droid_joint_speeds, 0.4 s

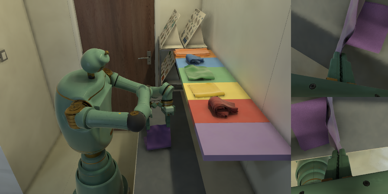R joints 105 18 -92 113 138 -130 125, 403 -77 1004, 9 -27 -96, 28 -92 28, 2. L joints 76 2 -52 83 110 -131 -50, 519 -45 1004, 6 -28 -96, -29 92 -28, 2. Torso joints 302. Base. Camera 525 -1073 1767, -11 87 -49, 99 11 -3

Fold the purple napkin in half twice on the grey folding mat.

[-0.12, 0.37, 0.09, 0.15, -0.14, 0.03, -0.26, 0.97, 0.12, -0.34, -0.05, -0.52, -0.20, 0.08, -0.15, 0.97, 0.000, 0.000, 0.000, 0.000]
